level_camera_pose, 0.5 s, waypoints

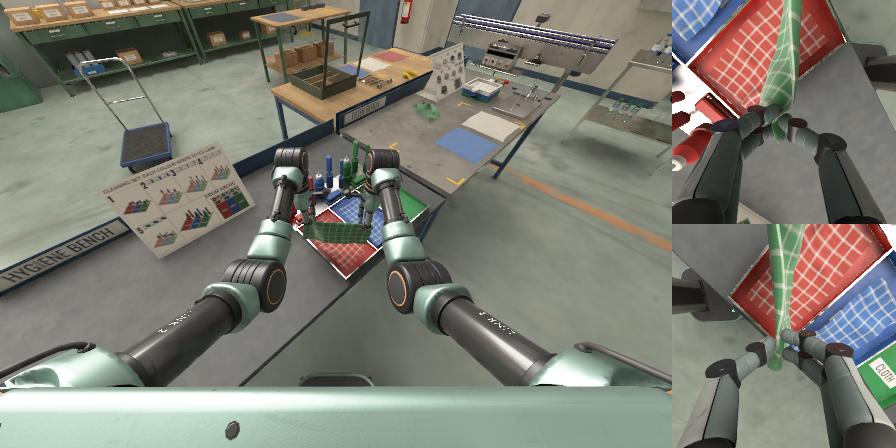R 91 596 466, -11 99 -6, 0 6 100, 6, tips 0 -18 148, 12 5 144, -12 4 145. L -91 592 468, 10 99 -6, 0 -6 -100, 0, tips 0 1 145, 12 -11 147, -12 -12 146. Base. Head 0 52. Camera 774, 0 79 61, 100 0 0
R523649366489599494500506600006t500500500i500500500m500500500 L477648367510599494500494400000t500500500i500500500m500500500 B500500500 E500500

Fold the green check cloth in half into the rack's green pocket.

R522649366489599494500506600005 L476648367511599495500495400000t500492496i500509497m500506498 B546496471 E500501
